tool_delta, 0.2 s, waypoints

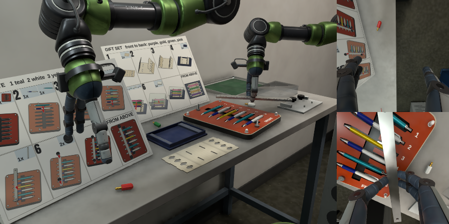R 305 366 1163, 0 100 5, 14 -5 99, 16, tips 0 -17 145, 12 16 147, -12 17 146. L -151 261 563, 0 100 0, 58 0 -82, 126, tips 0 75 145, 12 -74 147, -12 -74 147. Base. Camera 449, 0 34 94, 100 1 0

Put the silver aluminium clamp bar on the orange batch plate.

R532472497504498523485t500515494i500486495m500487495 L500500500 B500500500
